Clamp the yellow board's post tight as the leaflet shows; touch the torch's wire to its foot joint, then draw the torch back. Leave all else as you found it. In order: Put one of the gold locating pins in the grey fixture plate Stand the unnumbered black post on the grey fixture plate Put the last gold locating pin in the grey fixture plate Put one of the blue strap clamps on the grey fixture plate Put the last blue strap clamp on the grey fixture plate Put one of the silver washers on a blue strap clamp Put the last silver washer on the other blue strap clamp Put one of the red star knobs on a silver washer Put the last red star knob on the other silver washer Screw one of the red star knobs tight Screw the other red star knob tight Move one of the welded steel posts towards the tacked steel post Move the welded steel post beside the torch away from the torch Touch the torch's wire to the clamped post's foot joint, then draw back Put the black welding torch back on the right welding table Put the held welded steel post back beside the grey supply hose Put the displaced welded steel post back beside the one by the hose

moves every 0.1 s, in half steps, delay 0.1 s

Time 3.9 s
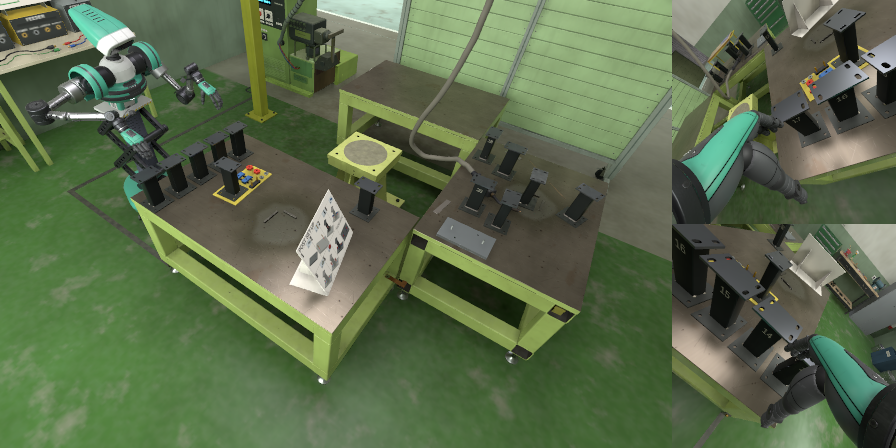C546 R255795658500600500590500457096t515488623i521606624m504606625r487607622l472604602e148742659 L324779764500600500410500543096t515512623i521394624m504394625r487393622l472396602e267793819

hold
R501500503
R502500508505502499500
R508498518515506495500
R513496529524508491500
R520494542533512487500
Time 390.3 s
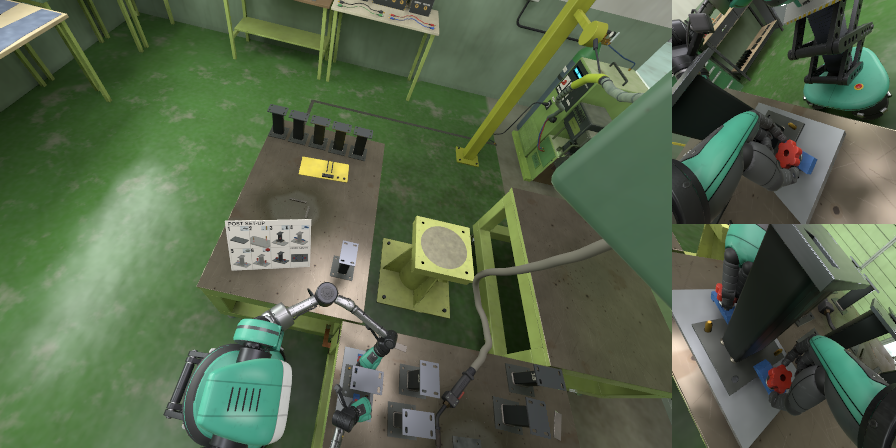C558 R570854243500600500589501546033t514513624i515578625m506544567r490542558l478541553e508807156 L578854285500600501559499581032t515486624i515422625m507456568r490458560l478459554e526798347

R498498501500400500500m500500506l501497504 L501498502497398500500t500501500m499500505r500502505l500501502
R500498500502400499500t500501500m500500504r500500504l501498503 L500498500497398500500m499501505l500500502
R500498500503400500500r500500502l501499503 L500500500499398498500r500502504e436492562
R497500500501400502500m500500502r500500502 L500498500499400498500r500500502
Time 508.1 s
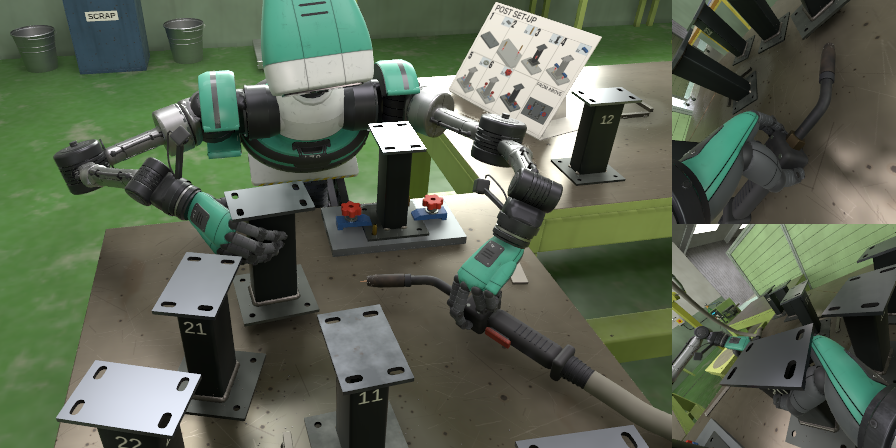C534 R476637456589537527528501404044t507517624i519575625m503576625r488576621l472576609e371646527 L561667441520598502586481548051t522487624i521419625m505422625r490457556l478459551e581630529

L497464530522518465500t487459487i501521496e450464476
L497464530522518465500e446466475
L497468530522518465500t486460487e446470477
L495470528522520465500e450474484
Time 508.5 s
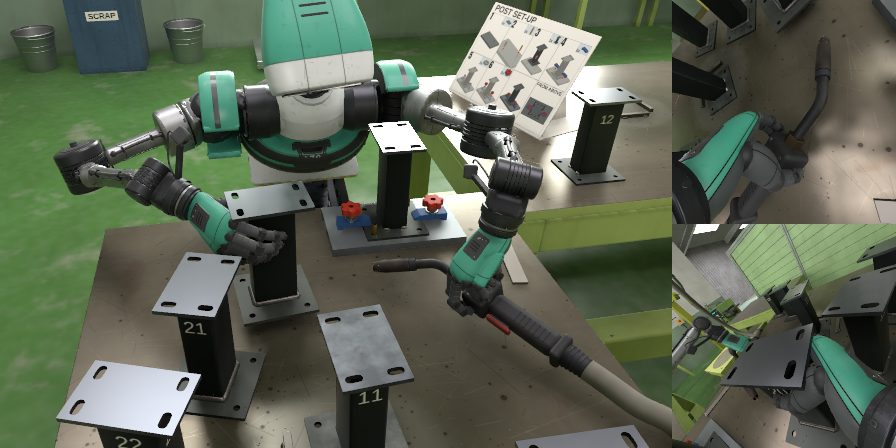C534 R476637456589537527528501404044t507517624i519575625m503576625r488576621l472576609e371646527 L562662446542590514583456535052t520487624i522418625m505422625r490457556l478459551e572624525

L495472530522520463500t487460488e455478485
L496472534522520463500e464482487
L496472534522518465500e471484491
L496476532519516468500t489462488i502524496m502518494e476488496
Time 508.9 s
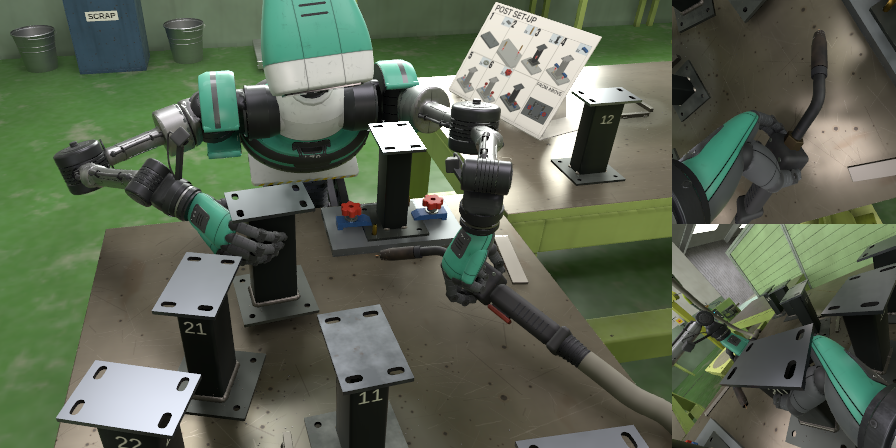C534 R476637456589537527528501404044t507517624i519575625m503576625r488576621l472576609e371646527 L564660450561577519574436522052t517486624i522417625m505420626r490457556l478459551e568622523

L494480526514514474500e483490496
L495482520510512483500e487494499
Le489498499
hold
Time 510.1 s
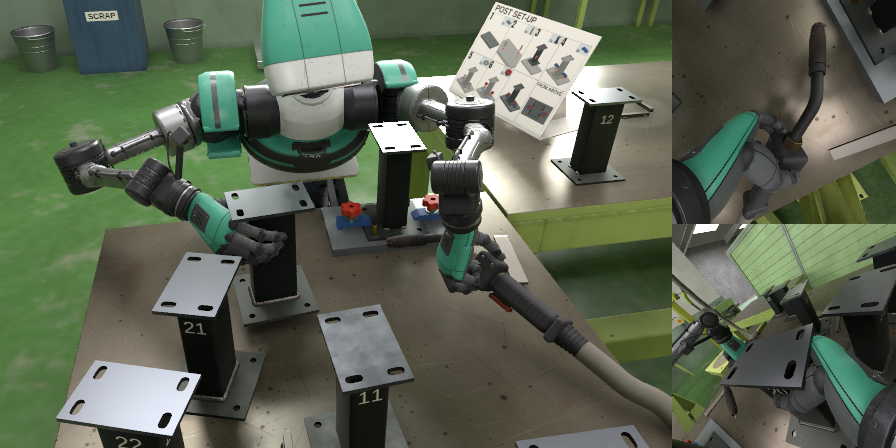C534 R476637456589537527528501404044t507517624i519575625m503576625r488576621l472576609e371646527 L564657454575563521563423511052t515486624i524418625m507420626r490457556l478459551e566620523

L495484520504508493500
L494480534505512486500
L496478542505514480500e528482520
L496480542505514480500e521472519
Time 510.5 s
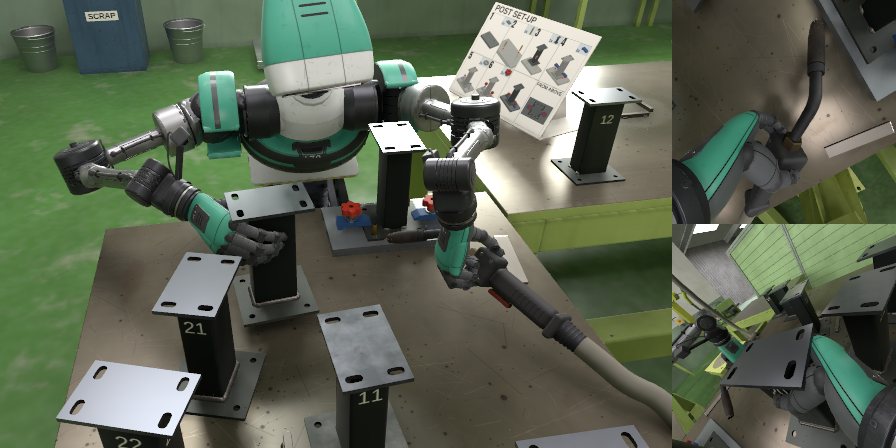C534 R476637456589537527528501404044t507517624i519575625m503576625r488576621l472576609e371646527 L564656457579559519559419508052t514486624i524418625m507420626r490457556l478459551e569620524

L496480540505514480500e515464519
L494480541505514480500i499523497e514464521
L496480540503514481500e511464518
L497480538504512483500t499464490m499521494e509466518
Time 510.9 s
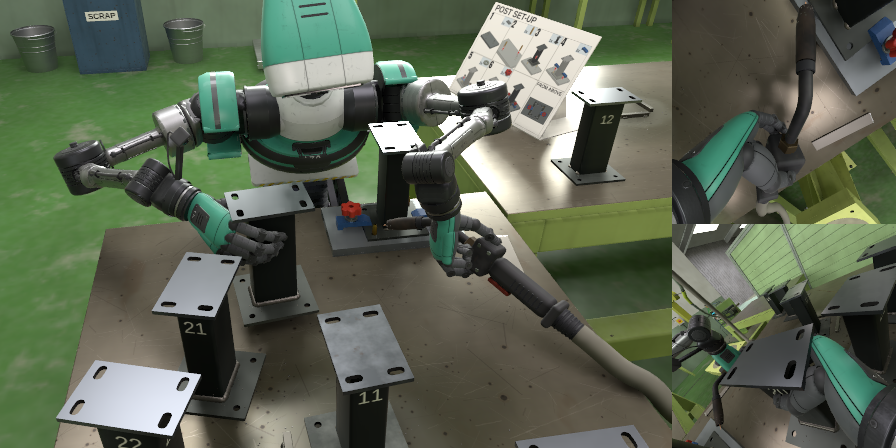C534 R475637456589537527528501404044t507517624i519575625m503576625r488576621l472576609e371647527 L565654465588547512547412503052t507485624i526418625m508418626r490457556l478459551e574613529

L499482527503508489500e502476510
Lt504465490i497523496m498522493e495486505
hold
Lt506464490
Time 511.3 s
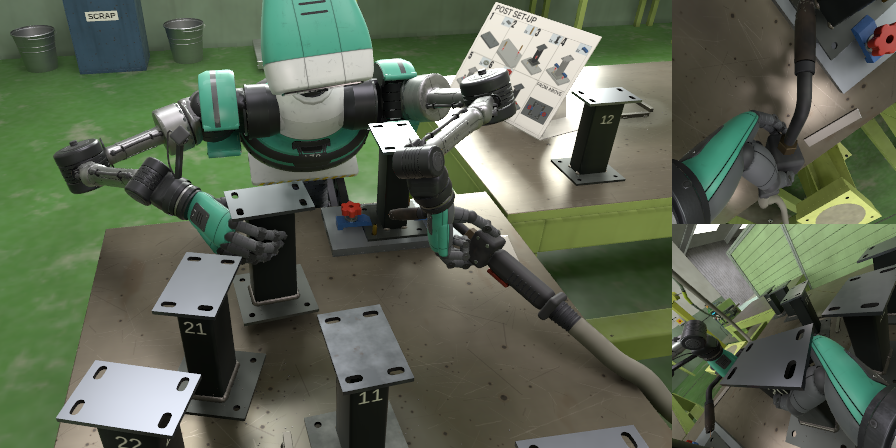C534 R476637456589537527528501404044t507517624i519575625m503576625r488576621l472576609e371646527 L565653468590543510543410501051t507485624i526418625m508418626r490457556l478459551e575610531

hold
Lt506464490i497523496
hold
Lt507464490i496523496
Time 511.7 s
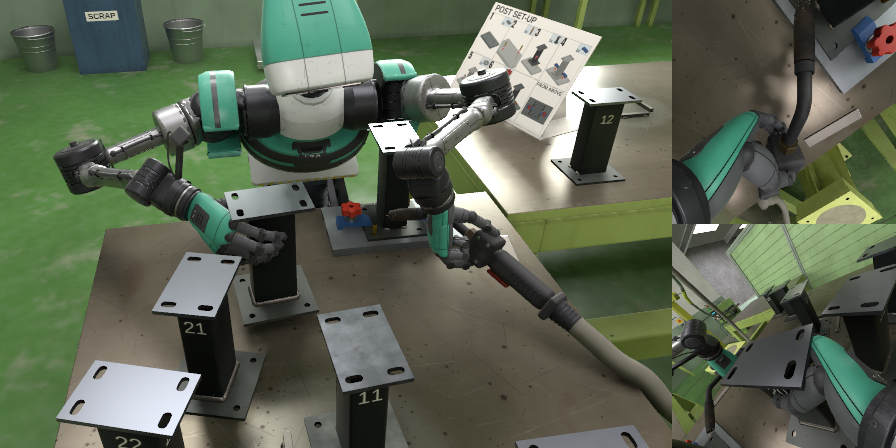C534 R476637456589537527528501404044t507517624i519575625m503576625r488576621l472576609e371646527 L565653468589544510544410500052t508485624i526418625m508418626r490457556l478459551e575610531

hold
Lt507463489
hold
Lt507463489i498524496
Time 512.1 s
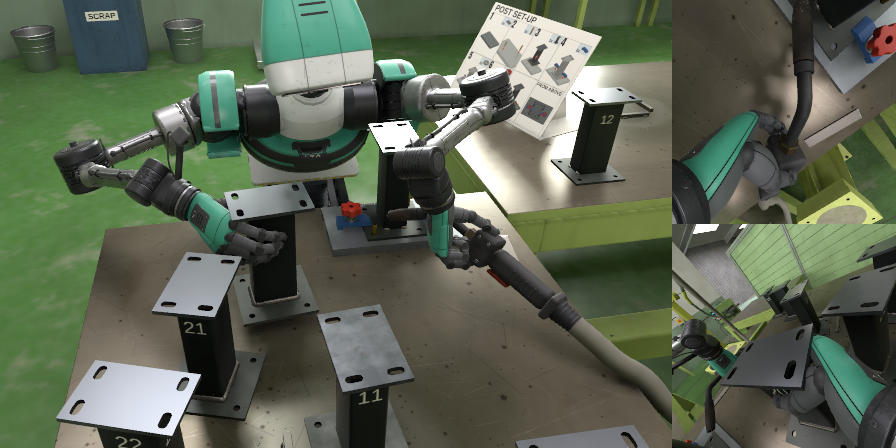C534 R476637456589537527528501404044t507517624i519575625m503576625r488576621l472576609e371646527 L565653468589544510544410500052t511485624i524418625m507418625r490457556l478459551e575610531

hold
hold
hold
hold
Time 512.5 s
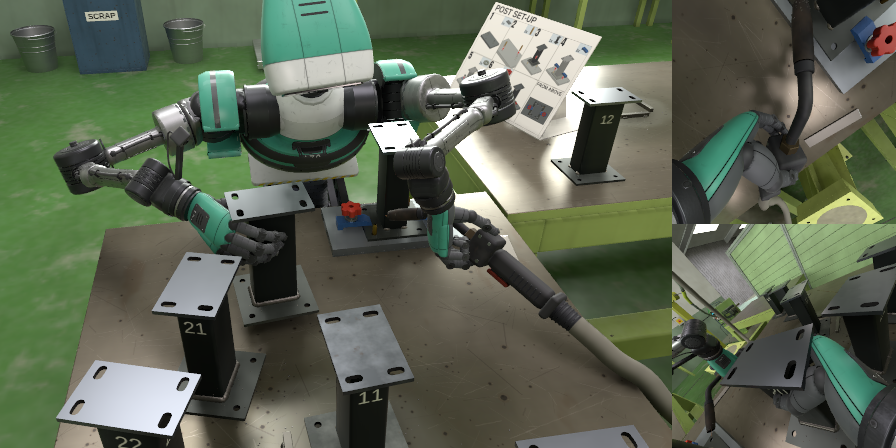C534 R476637456589537527528501404044t507517624i519575625m503576625r488576621l472576609e371646527 L565653467589544510544410500052t512485624i525418625m507419625r490457556l478459551e575610531

Lt506463489i497524496
hold
hold
L498494509498504492500
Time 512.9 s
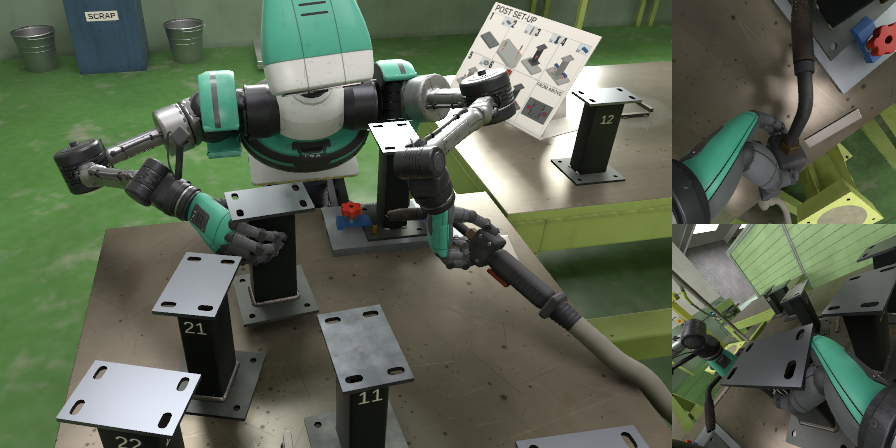C534 R476637456589537527528501404044t507517624i519575625m503576625r488576621l472576609e371646527 L565653468589544510544410500052t513485624i524417625m507419625r490457556l478459551e575610531

L502498514496506491500
L504502517493506489500t506463489
L507500519493506487500
L506500517494508485500
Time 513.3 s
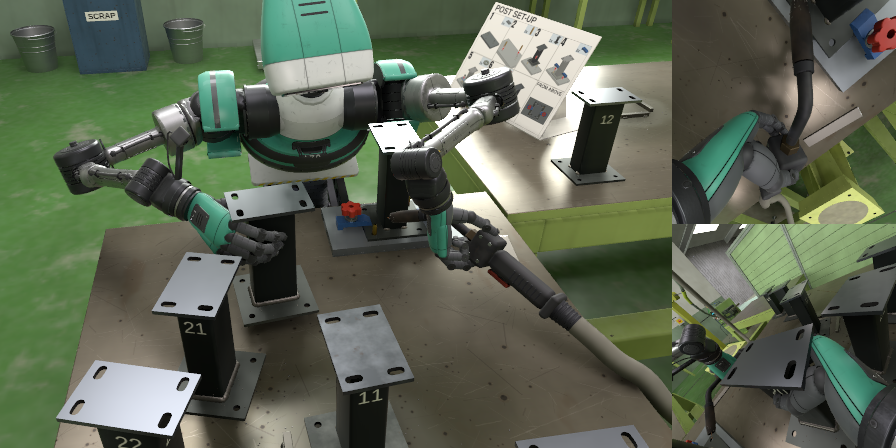C534 R475637456589537527528501404044t507517624i519575625m503576625r488576621l472576609e371646527 L566655469591541507541409501052t514485624i524417625m507419625r490457556l478459551e577610532

L506500517494508485500
L506502517492508486500
L508502516493506487500
L505498513495504489500
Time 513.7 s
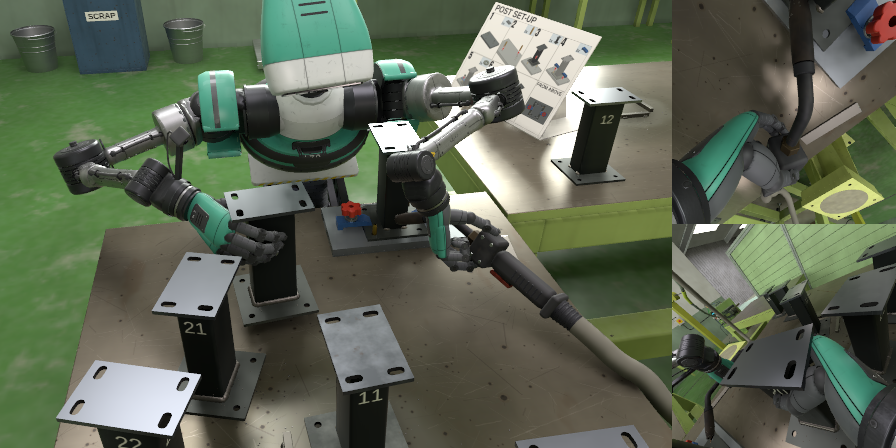C534 R475637456589537527528501404044t507517624i519575625m503576625r488576621l472576609e371646527 L567657471594535500535407502052t514485624i524417625m508418625r490457556l478459551e580610534

hold
Lt506463489m498521494
hold
hold
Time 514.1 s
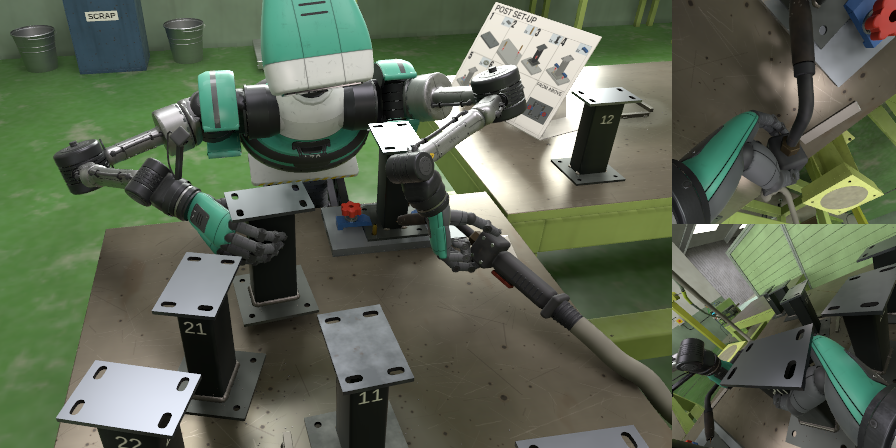C534 R475637456589537527528501404044t507517624i519575625m503576625r488576621l472576609e371646527 L568658472594534499534406503052t514485624i524417625m507418625r490457556l478459551e581610535

hold
hold
hold
hold
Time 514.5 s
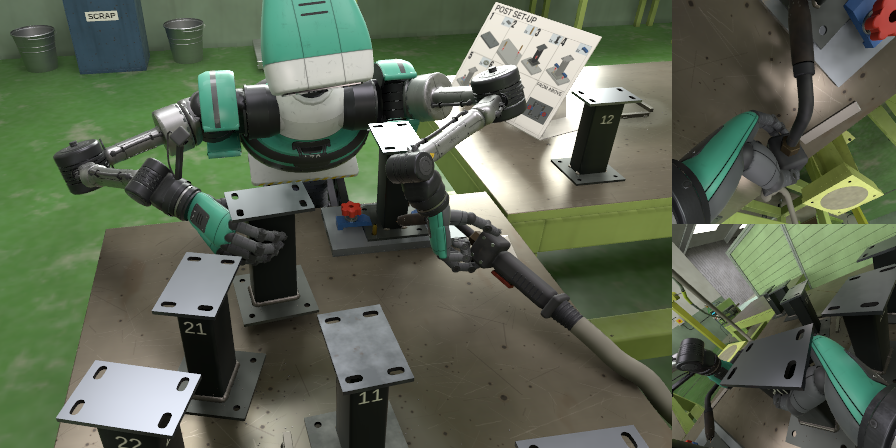C534 R475637456589537527528501404044t507517624i519575625m503576625r488576621l472576609e371646527 L568658472594534499534406503052t515485624i524417625m507418625r490457556l478459551e581610535

hold
L501498506
L504504509
L507508511
L504506509
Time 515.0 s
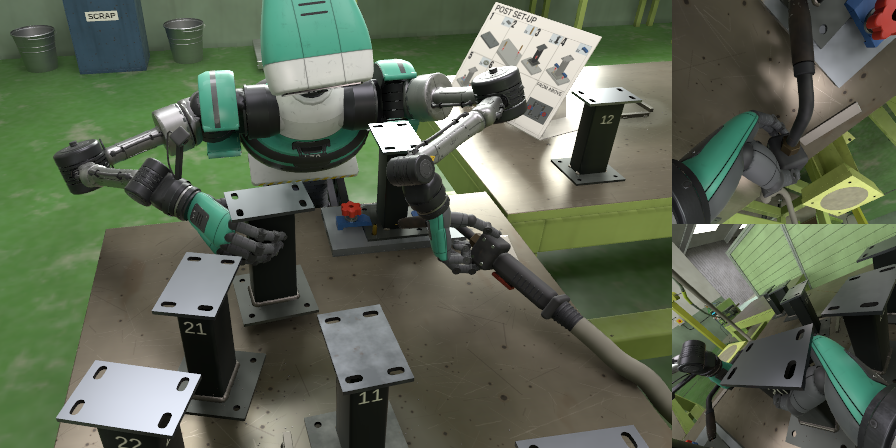C534 R475637456589537527528501404044t507517624i519575625m503576625r488576621l472576609e371646527 L569660472594534499534406503052t516485624i524417625m507419625r490457556l478459551e582611535

L502502508
hold
hold
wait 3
L496492509502500491500
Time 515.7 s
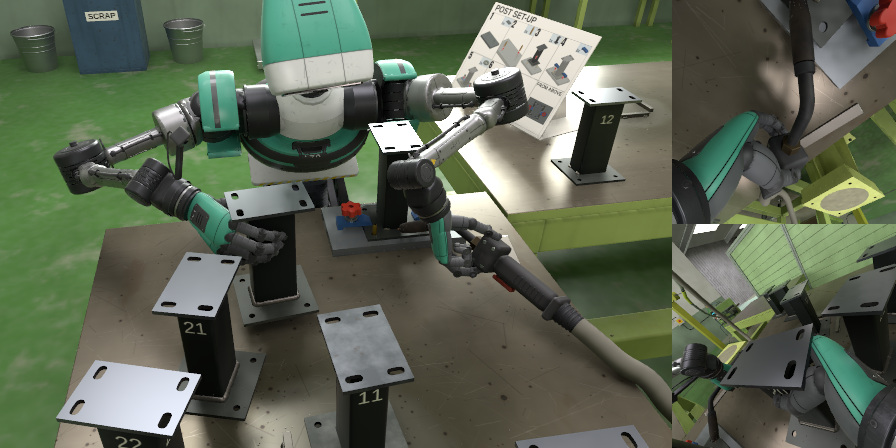C534 R475637456589537527528501404044t507517624i519575625m503576625r488576621l472576609e371646527 L569661473594534499534406503052t517485624i524417625m507419625r490457556l478459551e583611536

L495492512503500489500
L495494512505500486500
L495494514505500486500t502463489
L495494514505500488500
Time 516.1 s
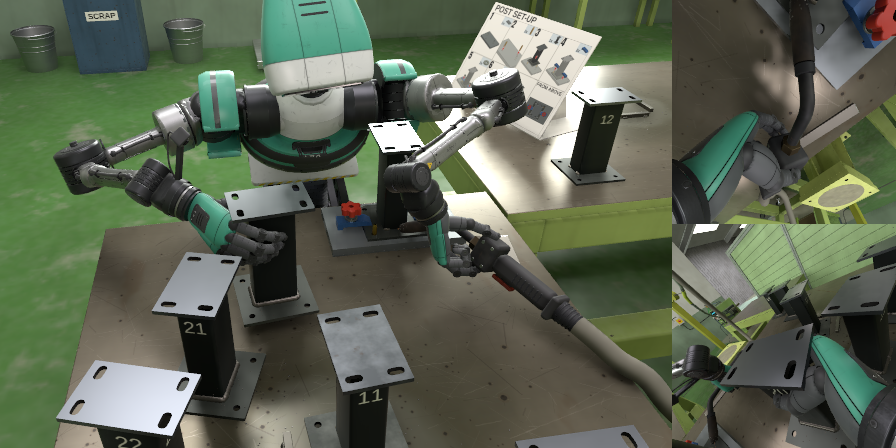C534 R476637456589537527528501404044t507517624i519575625m503576625r488576621l472576609e371646527 L569662474596529500529404500052t516485624i523417625m506419625r490457556l478459551e581611534

L495492514504500491500
L495492514
L496494516
L498492515
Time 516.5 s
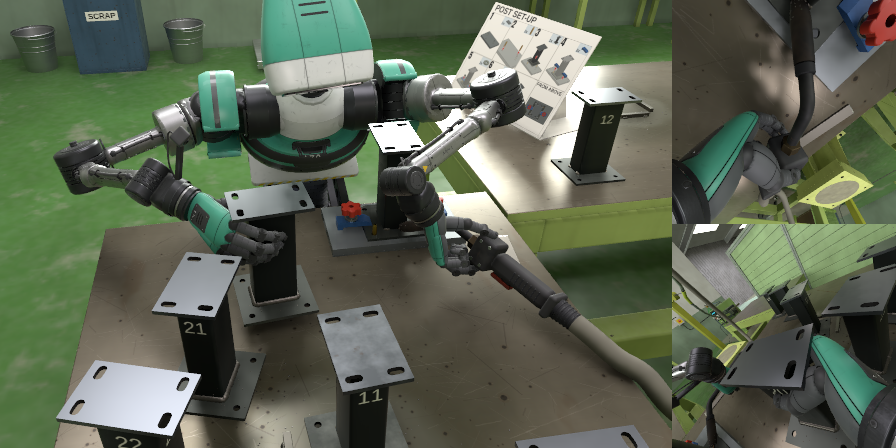C534 R476637456589537527528501404044t507517624i519575625m503576625r488576621l472576609e371646527 L569662475596527501527404498052t516486624i523417625m506419625r490457556l478459551e581611534

L497490505
hold
hold
R497486505 Lt501463489
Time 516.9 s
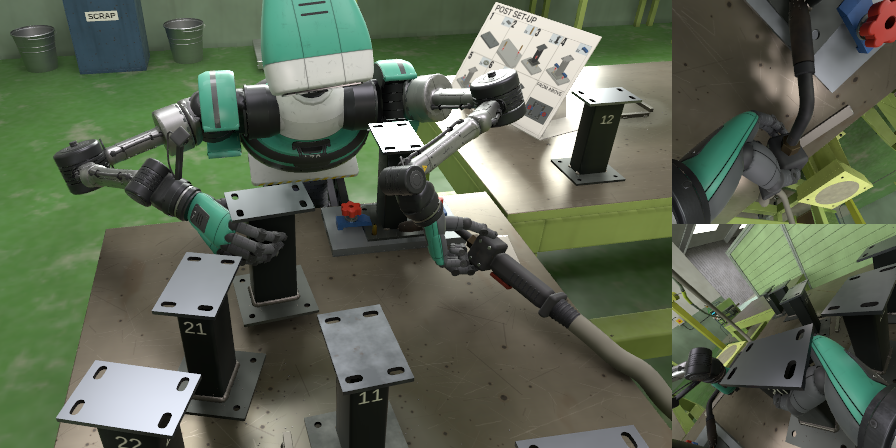C534 R475637456589537527528501404044t507517624i519575625m503576625r488576621l472576609e371646527 L568662475596527501527404498052t516485624i523417625m506419625r490456556l478459551e581611534

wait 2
L500490506499500494500
hold
L498492507e498492500
L498494509e493484504
L497494511e492484502
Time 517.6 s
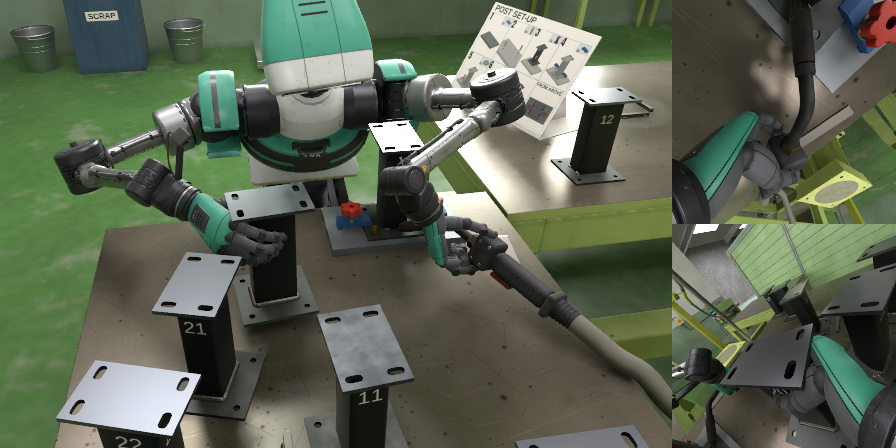C534 R476637456589537527528501404044t507517624i519575625m503576625r488576621l472576609e371646527 L568662475596527501527404499052t515486624i523417625m506419625r490456556l478459551e581610534

Lt500463489e494488501
R497488505 L499492504499500496500
L499490504
hold
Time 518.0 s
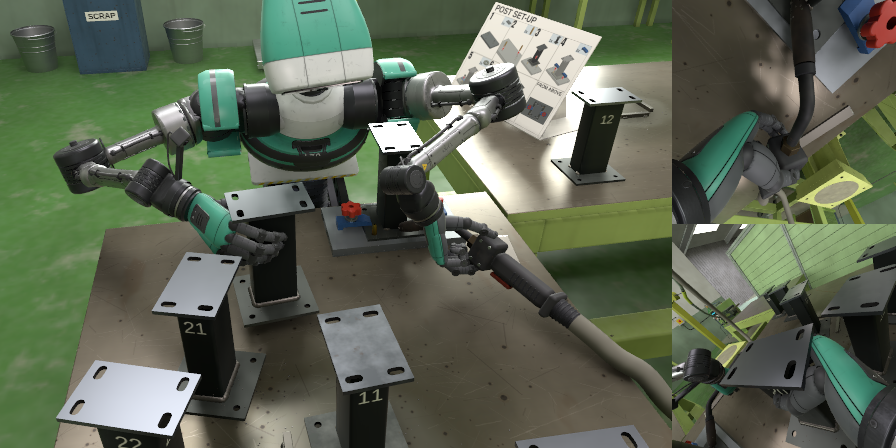C534 R476637456589537527528501404044t507517624i519575625m503576625r488576621l472576609e371646527 L569662475596527501528404500052t515485624i523417625m506419625r490456556l478459551e580609535

R497486505
hold
hold
hold
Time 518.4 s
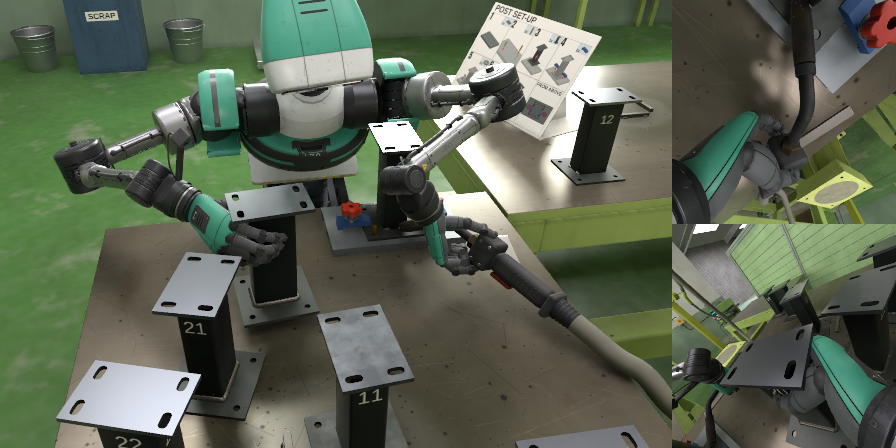C534 R476638456589537527528501404044t507517624i519575625m503576625r488576621l472576609e371646527 L569662475596527501527404500052t515485624i523417625m506419625r490456556l478459551e580609535

hold
hold
hold
L502486493503502495500
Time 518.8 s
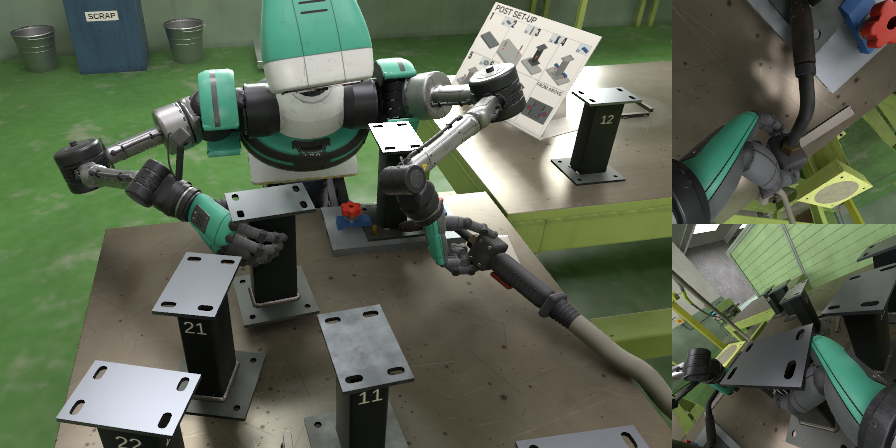C534 R476638456589537527528501404044t507517624i519575625m503576625r488576621l472576609e371646527 L569662475596527501527404500052t515485624i523417625m506419625r490456556l478459551e580609535

L509482479505502497500
L512480468506500499500
L512482466504498501500
L503482456496490507500
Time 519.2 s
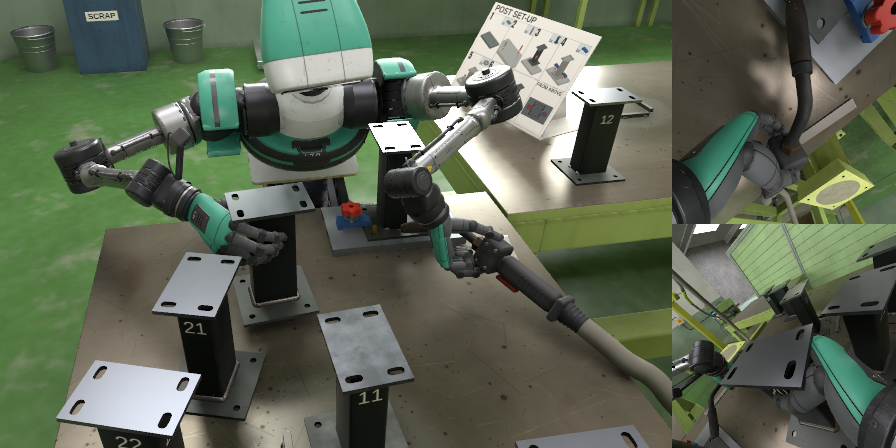C534 R476638456589537527528501404044t507517624i519575625m503576625r488576621l472576609e371646527 L570660470596529503529404497052t516485624i523417625m506419625r490456556l478459551e577610532

L493482448487482514500t498463489
L487486450482478519500
L486488460479480524500
L488486468478480526500
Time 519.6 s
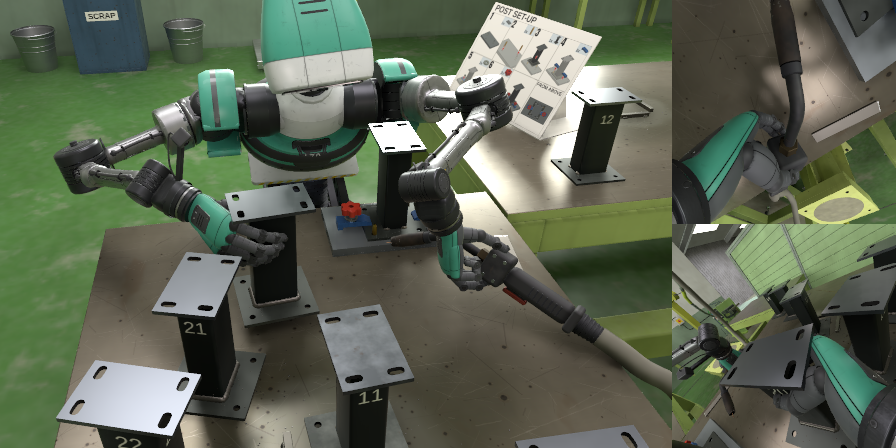C534 R476638456589537527528501404044t507517624i519575625m503576625r488576621l472576609e371646527 L569659459589543513542410512052t514485624i523417625m506419625r490456556l478459551e572613528

L489484472476482527500
L489486474476482527500
L492486475476482529500
L492488477479482530500
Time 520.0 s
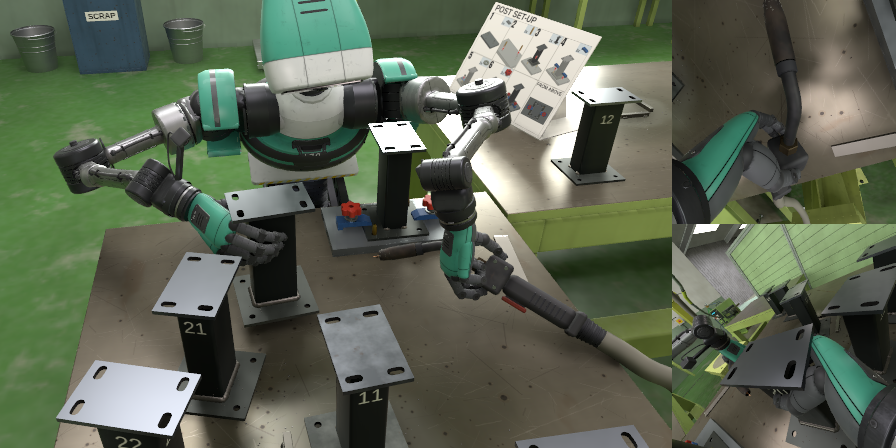C534 R476638456589537527528501404044t507517624i519575625m503576625r488576621l472576609e371646527 L566659453576563516556424533052t518485624i523417625m506419625r490456556l478459551e574614528

L495488479479484530500t495463489e519506512
L493488479477484531500e524506514
L495488479477484531500t492463489i500526496e527508518
L493486479475486533500t490463489e529508517
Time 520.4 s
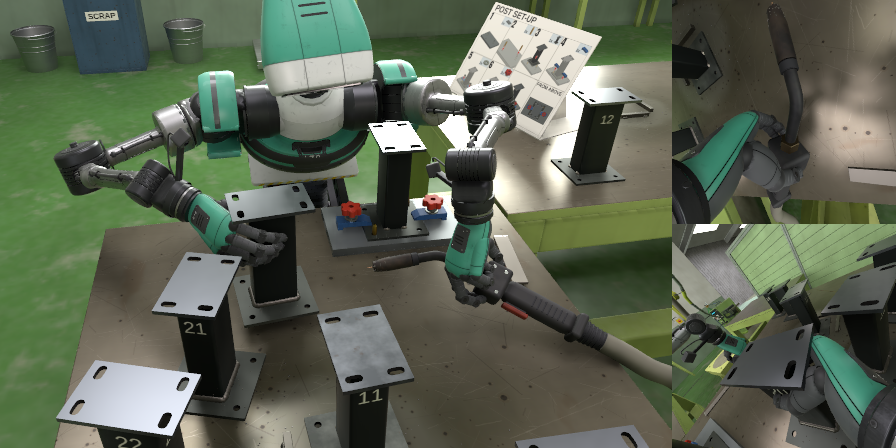C534 R476638456589537527528501404044t507517624i519575625m503576625r488576621l472576609e371647527 L565659449562577515562440550052t521485624i522416625m505420625r490456556l478459551e577615530

L493488479475488533500e530510521
L493490479476488535500t488462488m501518494e532518521
L490494478476488535500e533520525
L492496475474488534500t487462488m501517495e535524524
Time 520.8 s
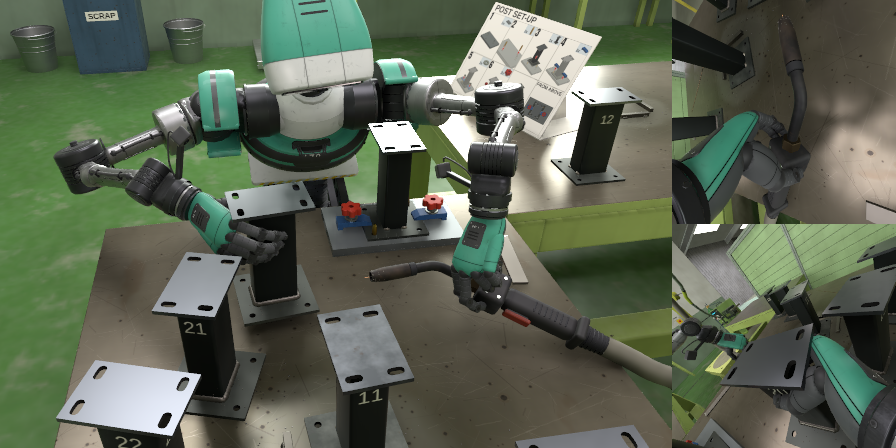C534 R476637456589537527528501404044t507517624i519575625m503576625r488576621l472576609e371646527 L564659443544590507565463566052t521486624i522417626m506421625r490456556l478459551e582617533

L489494474471490532500e533522525
L488500470470490528500t486461488i501525496e528528520
L484508463469490524500e520526513
L479520452473490515500e501524498
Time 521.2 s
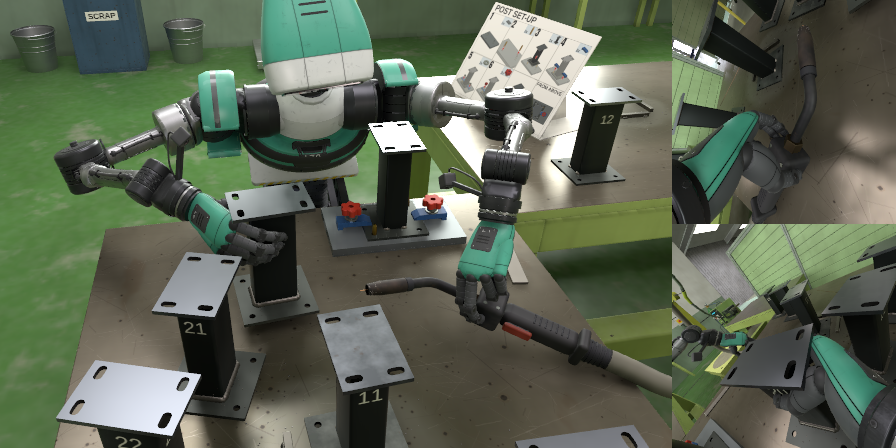C534 R476638456589537527528501404044t507517624i519575625m503576625r488576621l472576609e371646527 L561662435525597491560492579052t515487624i525418626m506421625r490456556l478459551e589623537

L475526442476490504500e480518478
L469526436482490494500i498508498m501525491e458512463
L469520436485490491500e445510456
L472512439490492492500t497464489e437508454
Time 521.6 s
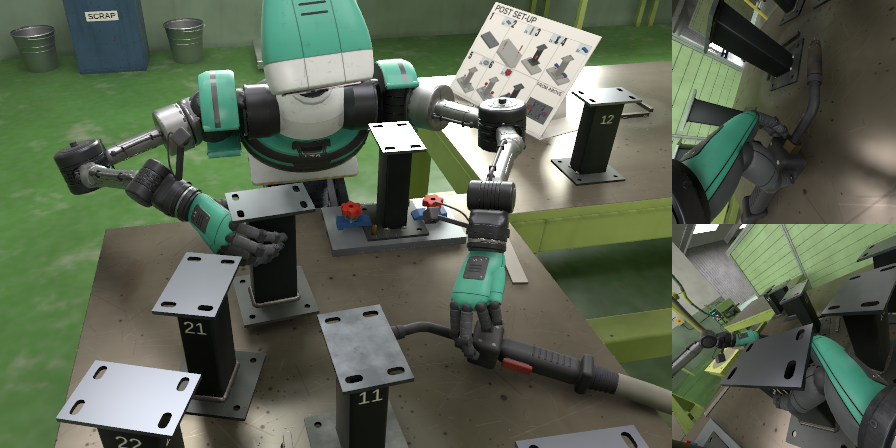C534 R476638456589537527528501404044t507517624i519575625m503576625r488576621l472576609e371646527 L556669421527595483552501585047t510484624i526427625m506417626r490456556l478459551e581625530

L478506448494492493500e437510463
L486500471t501465490e460506479
Le486502495
Lt503465490m499526492
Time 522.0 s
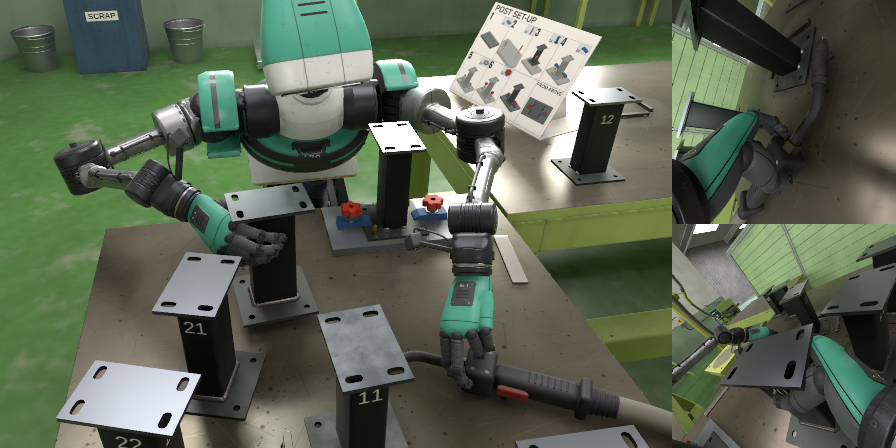C534 R475638456589537527528501404044t507517624i519575625m503576625r488576621l472576609e371646527 L552672414530594482548501587046t508483624i526427625m507416626r490456556l478459551e572627524

hold
Lt504465490i497509499
hold
Lt505465490
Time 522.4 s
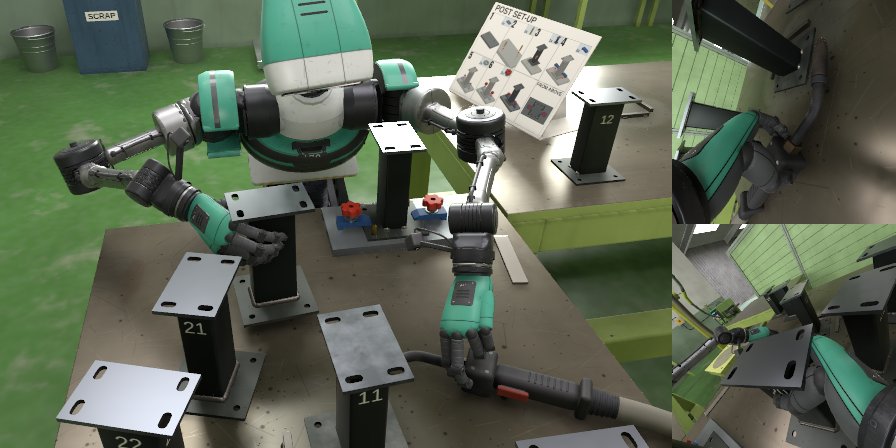C534 R476638456589537527528501404044t507517624i519575625m503576625r488576621l472576609e371646527 L553672414530594481549502587046t509483624i526427625m507416626r490456556l478459551e573627525

hold
Lt506464490i496510498
hold
hold
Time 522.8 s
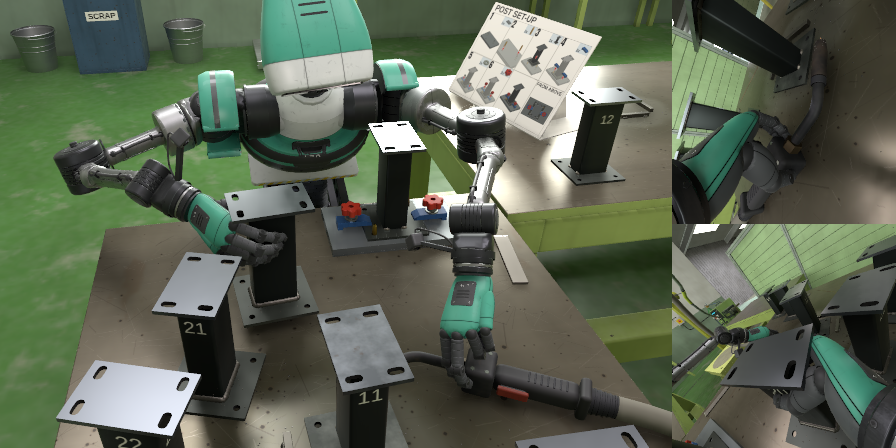C534 R476638456589537527528501404044t507517624i519575625m503576625r488576621l472576609e371646527 L553672414530594481550502587046t510483624i526427625m507416626r490456556l478459551e573627525

Lt507464489
hold
hold
Lt508464489
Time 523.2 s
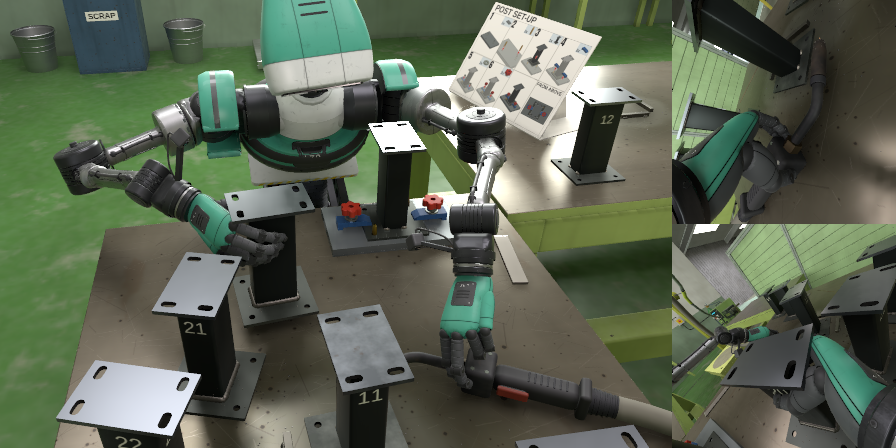C534 R476638456589537527528501404044t507517624i519575625m503576625r488576621l472576609e371646527 L553672414530594481550502587046t511483624i526427625m507416626r490456556l478459551e573627525

hold
hold
hold
L498488507500506500500t507465489i496512497
L494490510498514500500
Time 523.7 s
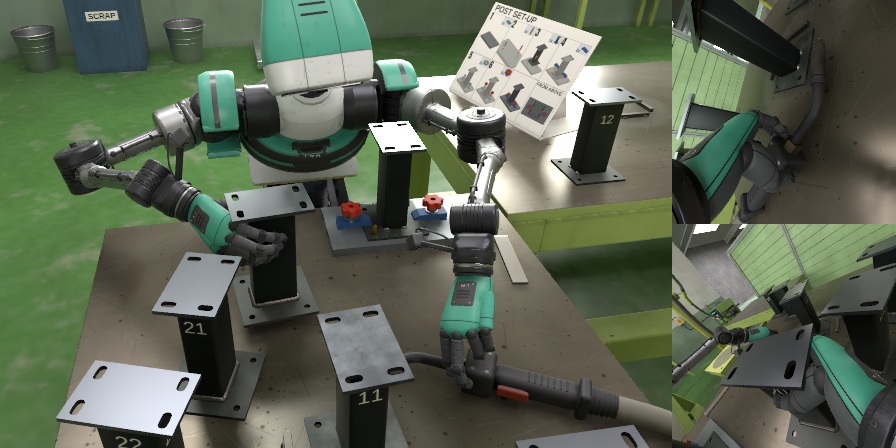C534 R476638456589537527528501404044t507517624i519575625m503576625r488576621l472576609e371646527 L553672414530594481550502587046t512483624i526426626m507416626r490456556l478459551e573627525

L492490510498516500500
L492492508498516499500
L492496508500512500500
L493500506
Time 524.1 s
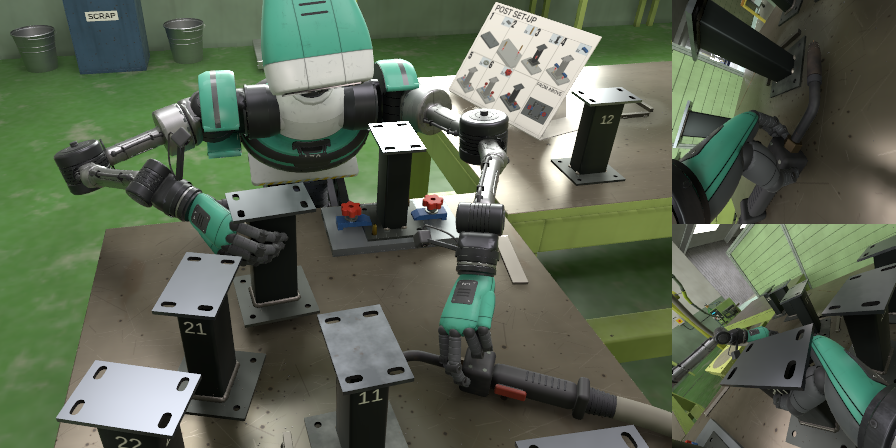C534 R476638456589537527528501404044t507517624i519575625m503576625r488576621l472576609e371646527 L552672414528593478558501581047t515483624i525426625m506417626r490456556l478459551e574628525

L495502505
hold
hold
hold
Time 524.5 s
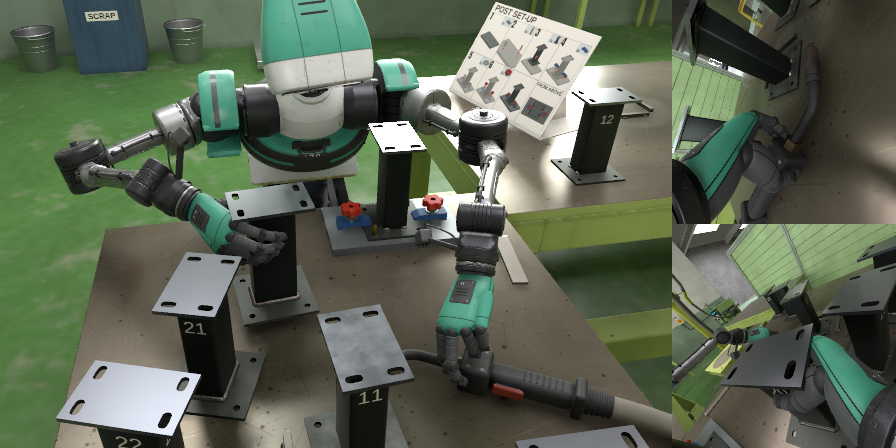C534 R476638456589537527528501404044t507517624i519575625m503576625r488576621l472576609e371646527 L552672415528594478560501580047t515483624i524426625m505417626r490456556l478459551e574629525

hold
hold
hold
hold
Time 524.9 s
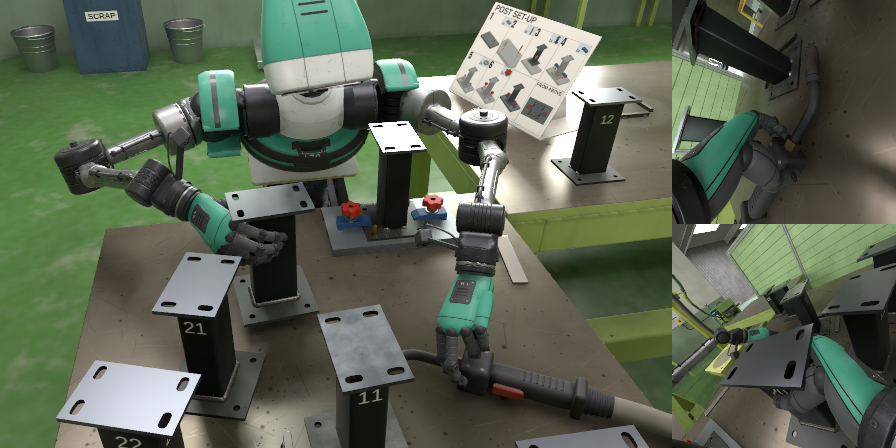C534 R476638456589537527528501404044t507517624i519575625m503576625r488576621l472576609e371646527 L552672415528594478560501580047t515484624i524426625m505417626r490456556l478459551e574629525

hold
hold
R497488503 L499490504499500496500
hold
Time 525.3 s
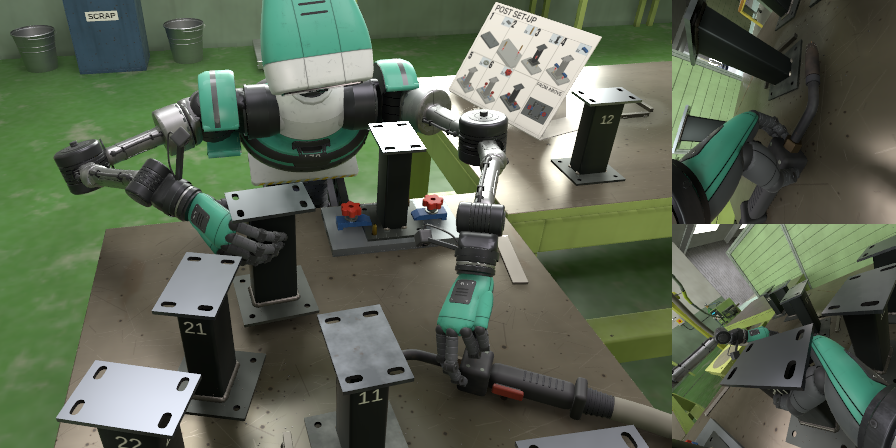C534 R476638456589537527528501404044t507517624i519575625m503576625r488576621l472576609e371646527 L552672415528593478560500580047t516483624i524426625m505417626r490456556l478459551e574629525

hold
hold
hold
R497488505 L499488504499500496500
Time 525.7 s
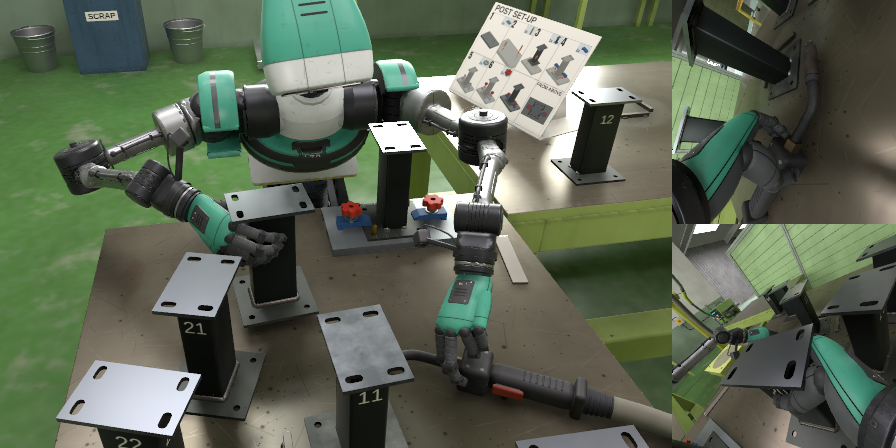C534 R475638456589537527528501404044t507517624i519575625m503576625r488576621l472576609e371646527 L552672415529593478560500580047t516483624i525426625m505417626r490456556l478459551e574628525

hold
hold
L500488506t501465489i496513497m501525491
R497488505 L500488506499500496500
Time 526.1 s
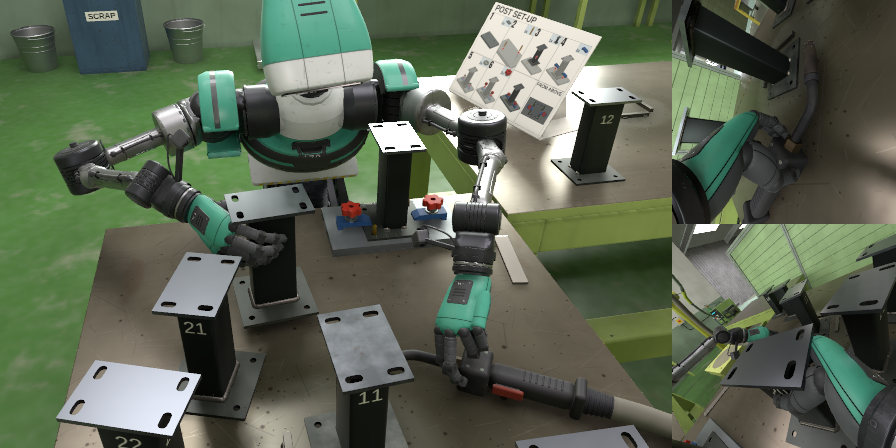C534 R475638456589537527528501404044t507517624i519575625m503576625r488576621l472576609e371646527 L552672415531593478560499580047t516483624i525426625m505417626r490456556l478459551e573628525

hold
L499488504
hold
L501494504499500502500t500473493i497510498m501519494
Lt500491499i499503500m501507499
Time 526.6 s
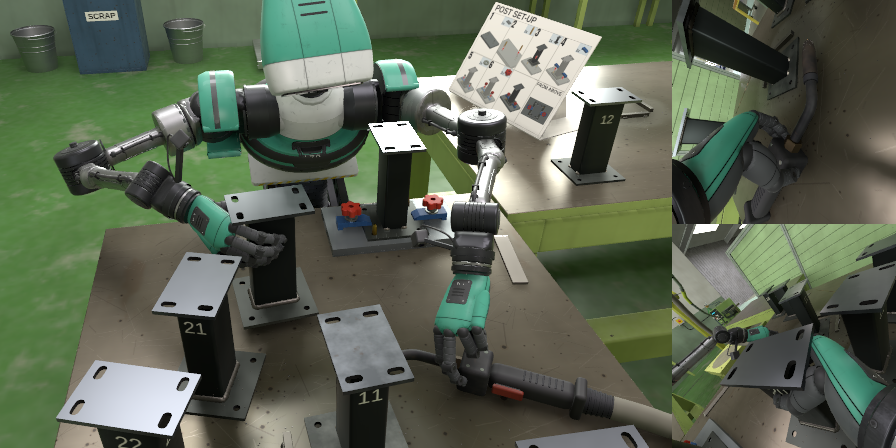C534 R475638456589537527528501404044t507517624i519575625m503576625r488576621l472576609e371646527 L551671415532592478560498580047t516483624i525426625m505417626r490456556l478459551e573628525

Lt500501500i500499500m500499500
Lt500501500i500499500m500499500
Lt500502500i500498500m500499500
Lt500502500i500498500m500498500
